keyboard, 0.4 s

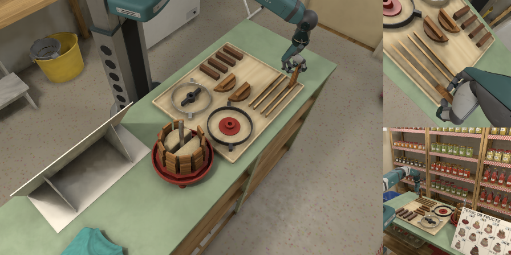R 442 900 886, 50 78 -39, -60 63 49, 11, tips 18 28 106, 18 65 107, 7 44 66. Base. Camera 992, 0 83 56, 100 0 0

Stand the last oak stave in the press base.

> a9 r12 w9 i1 q1 j4 x11 index 0 -1 0 middle 0 1 -3
